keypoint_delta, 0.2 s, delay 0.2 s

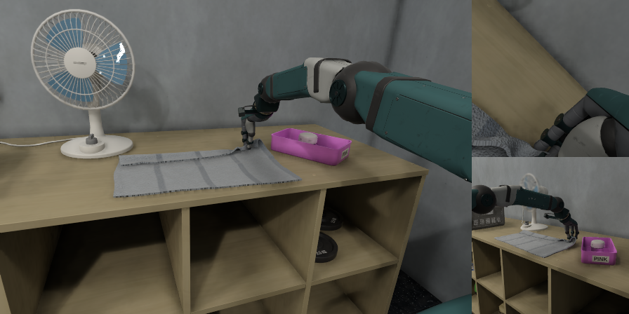R 54 288 946, 0 99 10, -32 -10 94, 3, tips 16 37 125, 22 54 127, 4 54 125. Camera 993, 1 34 94, 100 -4 0

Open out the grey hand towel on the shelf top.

R494501510497503510484486551t499490499i499512499m500512500
